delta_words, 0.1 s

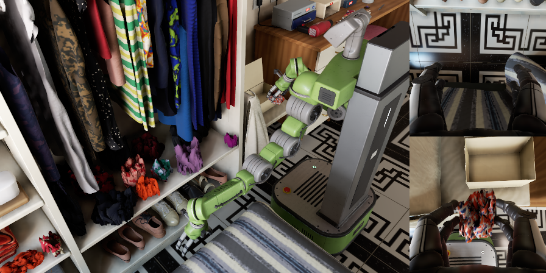R 351 1087 1650, -29 90 33, 76 0 65, 66, tips 19 -43 149, 18 39 149, -18 38 149, -18 -44 149. L -100 1247 831, -13 98 14, 75 0 67, 126, tips 18 74 147, 18 -74 147, -18 -74 147, -18 74 147. Camera 1262, -3 64 77, 100 5 0

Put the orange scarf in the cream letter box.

R left 13 down 12 away 56 tipaway 1 cw 1 tipleft 1 close 15t500501500i500491499m500493499r500514499 L right 0r500500500
